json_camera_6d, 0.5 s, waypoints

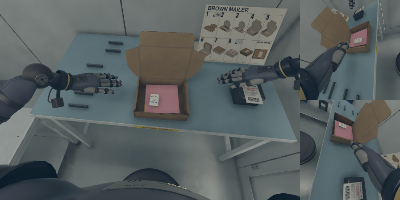R 379 -30 597, 6 60 80, -86 -38 35, 30, tips 56 104 75, 27 144 97, 4 154 102, -17 145 98, -40 122 85. L -210 -13 611, 9 49 87, -87 47 -18, 28, tips 55 -104 74, 26 -144 97, 4 -150 106, -18 -144 97, -40 -123 86. Base. Head 7 58. Camera 1475, 0 -52 -85
{"right": {"position": [0.379, -0.030, 0.597], "rotation": [-0.509, 0.702, -0.498, -0.859, -0.377, 0.346], "gripper": 0.030, "thumb": [0.056, 0.104, 0.075], "index": [0.027, 0.144, 0.097], "middle": [0.004, 0.154, 0.102], "ring": [-0.017, 0.145, 0.098], "little": [-0.040, 0.122, 0.085]}, "left": {"position": [-0.210, -0.013, 0.611], "rotation": [0.493, 0.737, -0.462, -0.865, 0.470, -0.175], "gripper": 0.028, "thumb": [0.055, -0.104, 0.074], "index": [0.026, -0.144, 0.097], "middle": [0.004, -0.150, 0.106], "ring": [-0.018, -0.144, 0.097], "little": [-0.040, -0.123, 0.086]}, "base": [0.000, 0.000, 0.000], "head": [0.119, 1.019]}

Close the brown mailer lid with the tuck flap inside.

{"right": {"position": [0.374, -0.091, 0.640], "rotation": [-0.467, 0.714, -0.522, -0.878, -0.444, 0.178], "gripper": 0.029, "thumb": [0.055, 0.103, 0.075], "index": [0.027, 0.143, 0.097], "middle": [0.004, 0.154, 0.102], "ring": [-0.018, 0.144, 0.098], "little": [-0.040, 0.122, 0.086]}, "left": {"position": [-0.248, -0.095, 0.655], "rotation": [0.396, 0.764, -0.510, -0.902, 0.427, -0.062], "gripper": 0.027, "thumb": [0.055, -0.104, 0.074], "index": [0.026, -0.144, 0.097], "middle": [0.004, -0.153, 0.102], "ring": [-0.018, -0.144, 0.097], "little": [-0.040, -0.124, 0.084]}, "base": [0.000, 0.000, 0.000], "head": [0.119, 1.019]}
